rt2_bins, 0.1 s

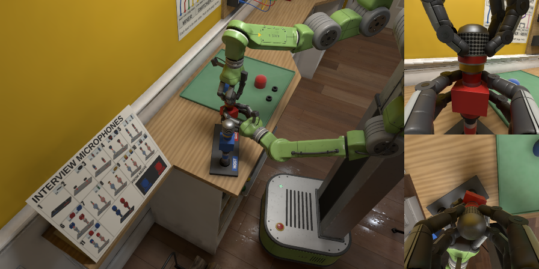R 486 21 224, 0 0 -100, -42 -91 0, 19, tips 19 -17 145, 18 18 145, -18 18 145, -18 -17 145. L 483 23 159, 77 -64 0, -64 -77 0, 23, tips 18 19 146, 18 -20 147, -18 -31 146, -18 32 146. Base. Camera 435 830 946, 12 -64 -76, -98 -20 0

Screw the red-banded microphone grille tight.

0 128 128 128 128 128 119 247 128 128 128 128 128 128 128 128 128 128 128 128 128 128 128 128 128 128 238 128 128 128 128 128 128 128 128 128 128 128 128 128 128 128
